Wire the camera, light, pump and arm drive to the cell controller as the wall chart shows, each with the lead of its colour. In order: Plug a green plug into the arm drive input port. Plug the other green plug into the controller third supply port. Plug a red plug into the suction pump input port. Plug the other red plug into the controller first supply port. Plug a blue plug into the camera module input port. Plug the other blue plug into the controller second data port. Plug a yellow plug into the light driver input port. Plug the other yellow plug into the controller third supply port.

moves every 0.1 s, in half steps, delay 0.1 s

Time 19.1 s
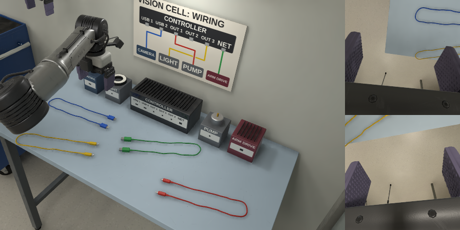C540 R448651467500600500588500452094e422615390 L369645578500600500588500452094e290614565

hold
B500498500
B500491499
B500481498
B500472496
B500463495
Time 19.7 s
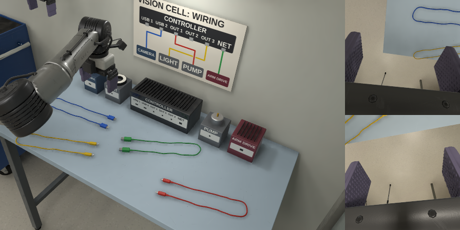C540 R452651465500600500588500452094e425615388 L374645576500600500588500452094e293614564

B500455494
B500448494
B501442493
B502437492
B502432491
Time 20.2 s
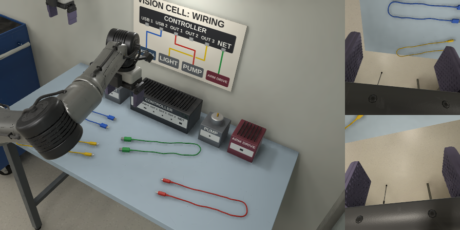C540 R472651450500600500587500450094e445615374 L396645563500600500587500450094e317614552

B502429491
B502428491
B503429491
B504430491
B504431492
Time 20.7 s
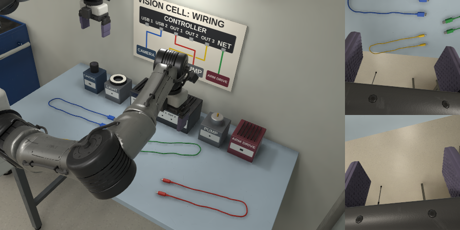C540 R509651425500600500585500447094e475615352 L437645541500600500585500447094e353614534

B504435492
B504439492
B504445493
B504452494
B503460495
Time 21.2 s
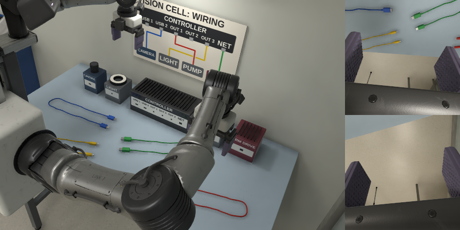C540 R537651406500600500583500445094e502615333 L469645523500600500583500445094e386614518

B502469496
B502477497
B502486498
hold
hold
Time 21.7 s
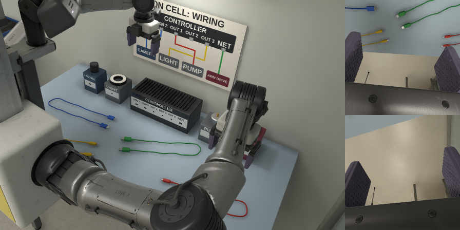C540 R549651398500600500583500444094e515615324 L482645516500600500583500444094e401614511

hold
hold
hold
hold
hold
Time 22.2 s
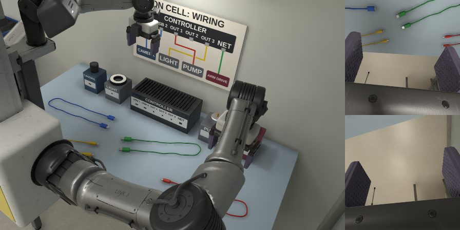C540 R548651398500600500583500444094e515615324 L481645516500600500583500444094e401614511

hold
R500502500
R502506498502498502500
R504516496502496504500
R506528494504492506500
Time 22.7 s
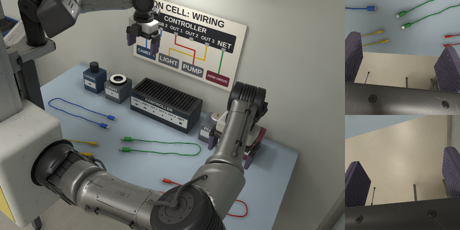C540 R548652398499600501583501445094e515615324 L481645516500600500583500444094e401614511

R508542494504490506500e520548488
R506552498506486508500e526562487
R504560504508482510500e528570489
R502568512508476512500e532578495
R498578522510472512500e536586505
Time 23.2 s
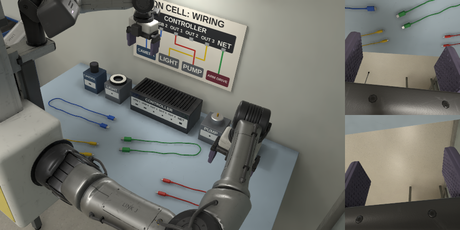C540 R550665397492599506589510456094e520628321 L481645516500600500583500444094e401614511

R491582534510468512500e540592517
R483582550510462510500e545596531
R475580565512456508500e547596543
R468576579512452508500
R458568589512448506500e548586573
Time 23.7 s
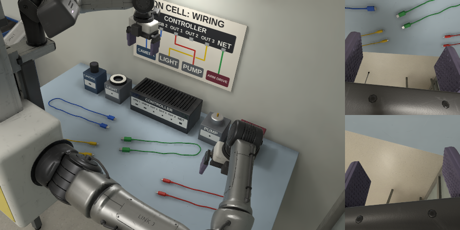C540 R546686410479597510597522490094e531652326 L481645516500600500583500444094e401614511

R448560599510446502500e544576587
R440546605512442498500e540562599
R434536605512440494500e534548603
R430528601510440492500e528536607
R428518595508442490500e522524610
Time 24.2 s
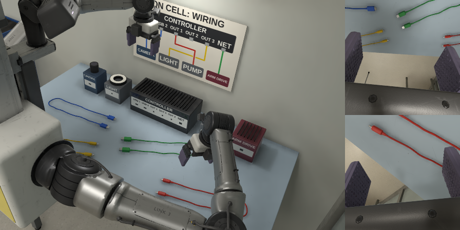C540 R531699436475597507589520542094e541671350 L481644516500600500583500444094e401614511

R430510587508444488500e516512608
R432504579508448486500e510502604
R435500569506452484500e506492596
R441498557506456486500e502484584
R449496547504462486500e499482572
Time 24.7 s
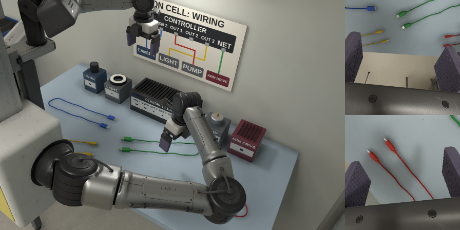C540 R513701457485599503560507580094e545674378 L481645516500600500583500444094e401613511

R457496537502470488500e497482562
R467496529502476490500e495486550
R478496518502482492500e497492530
R486498510502490496500e498494516
R494500504500496498500
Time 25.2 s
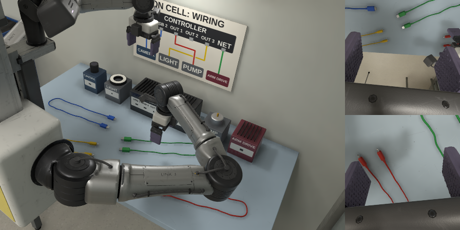C540 R503700465494600502540500592094e544670393 L481644516500600500583500444094e401613511

hold
hold
hold
R490512512500494500491 L482506502500506500496
R478526524502488500478 L462514505500514500488
R469536537502484500500 L436522511502522498500
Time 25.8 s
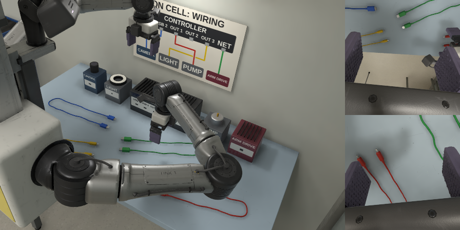C540 R503701466495600502538500593094e544670395 L480645516500600500582500442094e400614512

R465540541500484500466 L420528514502528498479
R463542543500482500500 L410532514502530498500e405510546
R461544545500480500463 L408534514502532498488e403512540
R457550549500478500500 L406534514502534500500e403518536
R453554555502476500479 L404536516500534500491e403526534
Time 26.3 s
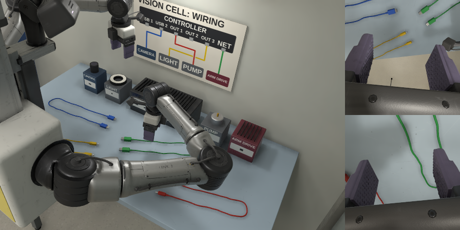C540 R494711477494600501523500597067e540676408 L460652519503600502565500424065e377616523

R453556557502474500500 L404534516500534498500e403528528
R455552555502476502500 L406534514500532498492
R465540541500482500500 L412532512502530498500
R477528526500488500500 L422530512500528498497
R490514512 L442522509500522500500
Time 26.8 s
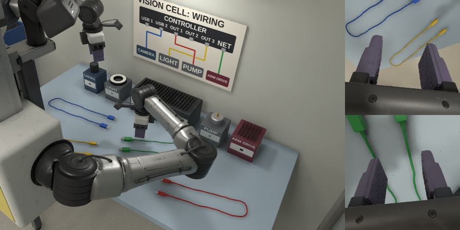C540 R482724490494600501502500600046e531683423 L435661523505600503540500408049e352624530

R498504504502498500500 L462514505500514500500
L482506502
hold
hold
hold
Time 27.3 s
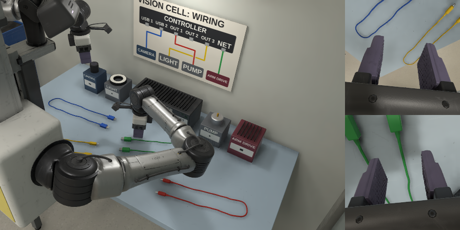C540 R481726492494600501499499600046e530684424 L426665524506600502529500404046e342628531

R488510498498500500492
R476522498498500500481
R466532499
R466536499500502500483
R474538499
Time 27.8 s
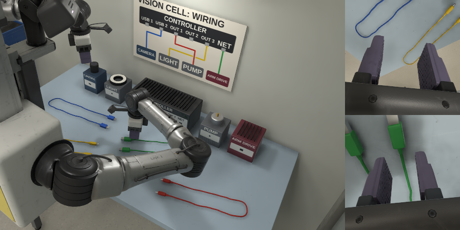C540 R477730492494600500499500600033e528686426 L426665524506600502529500404046e342628531

R486534498
R494526498
R498518500
R500510502
hold
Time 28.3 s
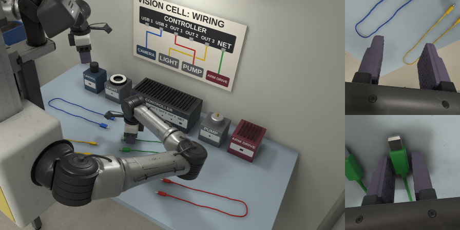C540 R473738491494600500500500600025e526691427 L426665524506600502529500404046e342628531

hold
R500500500498500500475
hold
hold
hold
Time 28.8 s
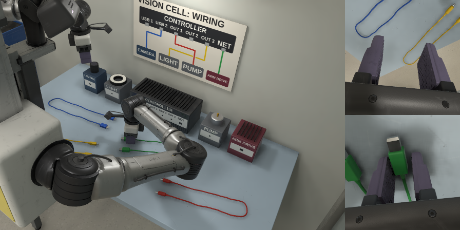C540 R473738491494600499500501600024e526691427 L426665524506600502529500404046e342628531

hold
hold
R500496500
R504484498500508500500
R510468498502516500500
R520454496500526500500
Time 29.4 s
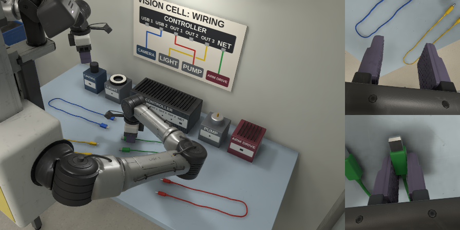C540 R473738491494600499500501600015e526690427 L426665524506600502529500404046e342628531

R528448493500534500500
R540456489500538500500
R550468487500540500500
R560482485500540500500
R566490483498540500500e527486455
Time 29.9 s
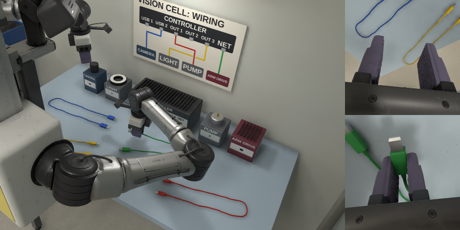C540 R481726489494600502532500595015e531686421 L426665524506600502529500404046e342628530

R568494481498540500500
R568494483500540500500
R568496483500540500500
R568496483500540498500
R570496483500540498500
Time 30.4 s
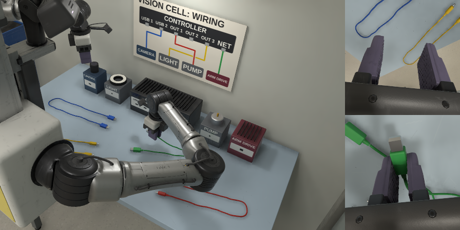C540 R499724485495600504564501577015e537683410 L426665524506600502529500404046e342628530

R570494483500540500500
R570494481500540500500
R568494481500538500500
R568496483500538500500
R568496483500540500500
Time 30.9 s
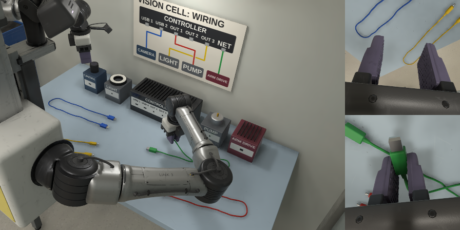C540 R517722480497600505587500549015e541682399 L426665524506600502529500404046e342628530

R568496481500540498500
R568496481500540498500e507488472
R570496481500540500500e508484476
R570494483500540500500
R568494483500540500500
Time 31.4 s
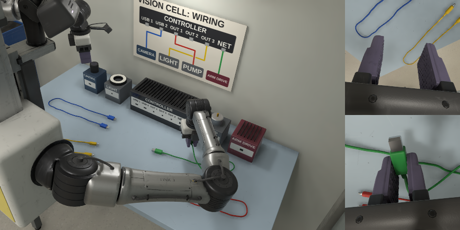C540 R535721475499600506599500515015e543679391 L426665524506600502529500404046e342628530

R568494483500540500500
R566496483500538500500
R560496485500534498500
R546496487500526498500
R532496491500518500500
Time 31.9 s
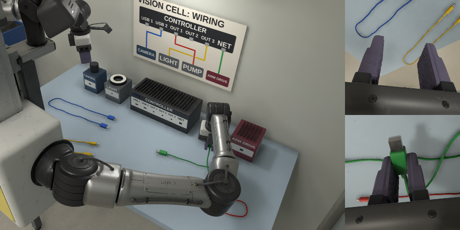C540 R552720471501600506598500480015e544678387 L426665524506600502529500404046e342628530

R516498496
hold
hold
hold
hold
R518506494500506500500
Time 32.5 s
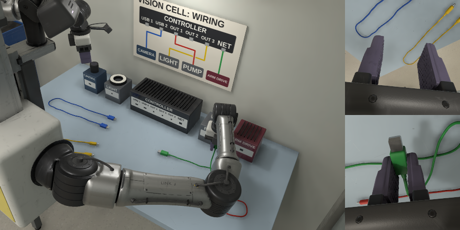C540 R557720470501600506596500472015e544677386 L426665524506600502529500404046e342628530

R540514485500514500500
R562520477498520500500
R571524475498522500500
R574524476500520500500
R566524485500518498500
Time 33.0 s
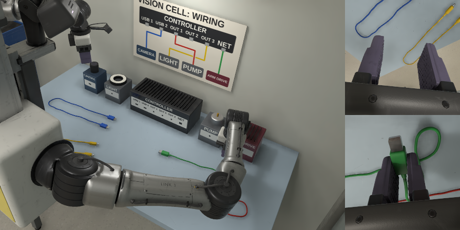C540 R570724465502600505591501458015e544678385 L426665524506600502529500404046e342628531

R544518501500512498500
R524512516
R512506520
R508502516
R508500514
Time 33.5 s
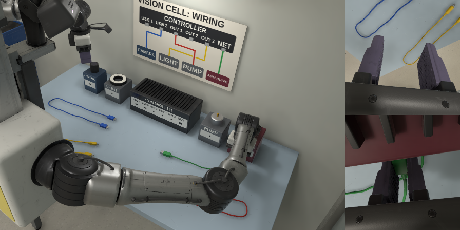C540 R579728467502600505588500452015e543680390 L426665524506600502529500404046e342628530

R508500514
R508500516
R508498518
R510498520
R510498522e496492524
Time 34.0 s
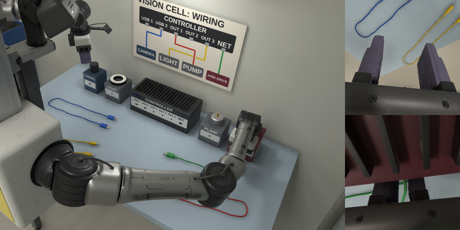C540 R581728470502600504588500452015e542680395 L426665524506600502529500404046e342628531

hold
hold
R502498506
R500498502
R498498498
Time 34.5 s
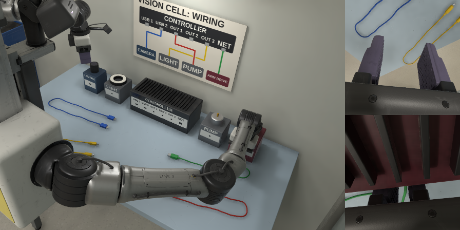C540 R581728471502600504588500452015e542679397 L426665524506600502529500404046e342628531

R496498498
R496498498
hold
hold
hold
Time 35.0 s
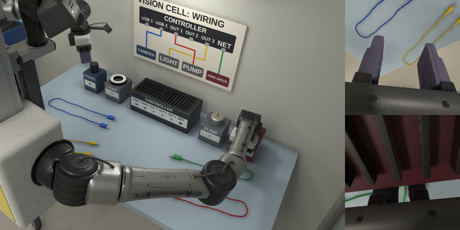C540 R581728471503600505588500452015e542679396 L426665524506600502529500404046e342628530

hold
hold
R496498496
hold
hold
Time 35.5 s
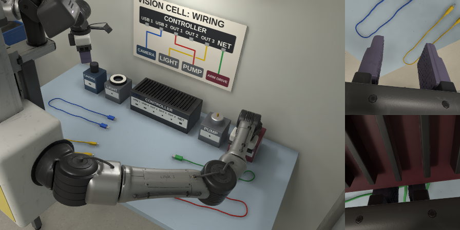C540 R581728471503600505588500452015e542679396 L426665524506600502529500404046e342628530

hold
hold
hold
hold
hold
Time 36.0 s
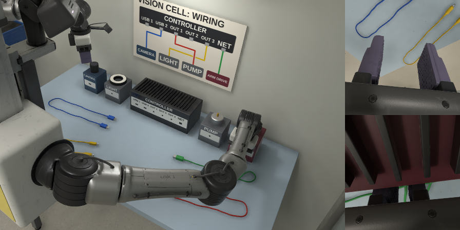C540 R581728471503600505588500452015e542679396 L426665524506600502529500404046e342628530

hold
hold
hold
hold
hold
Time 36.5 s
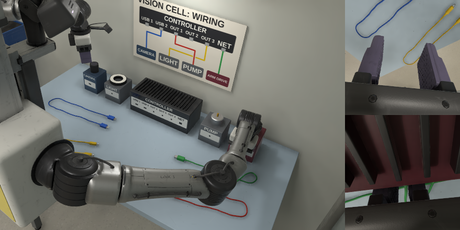C540 R581728471503600505588500452015e542679396 L426665524506600502529500404046e342628531

hold
hold
hold
hold
hold
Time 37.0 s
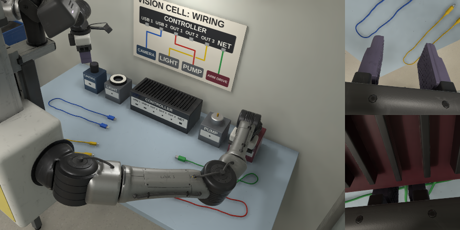C540 R581728471503600505588500452015e542679396 L426665524506600502529500404046e342628531

hold
hold
hold
hold
hold
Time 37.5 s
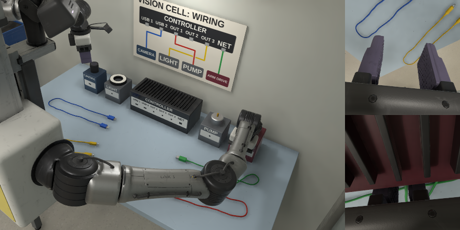C540 R581728471503600505588500452015e542679396 L426665524506600502529500404046e342628531

hold
hold
R496498496500500502510
hold
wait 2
R500492496500498500500
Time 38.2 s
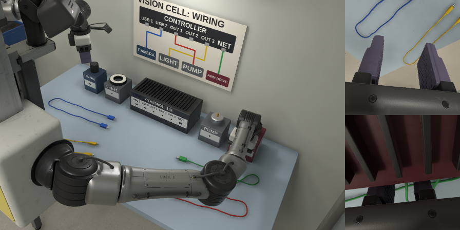C540 R581728470502600505588500452025e542679396 L426665524506600502529500404046e342628531

R494474488500494500500
R486462482500486500500
R474462481500476500500
R466472487500468500505
R462486495500462500500
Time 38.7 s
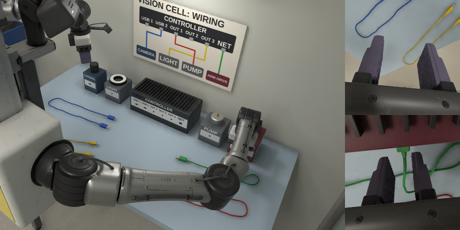C540 R578721467502600505592500461025e544677390 L426665524506600502529500404046e342628531

R460498499500462500507
R460504501500462500500
R462504501500462500503
R462502501500462502500
R460502501500462502503
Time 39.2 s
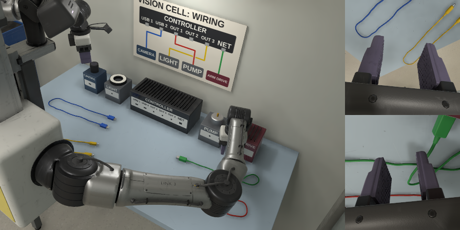C540 R568720466501600506600500494035e544677385 L426665524506600502529500404046e342628531

R460502501500462500500e502494490
R460502499500462500500
R462502499500462500500
R462504501500460500504 L500500500
R460506501500462500500
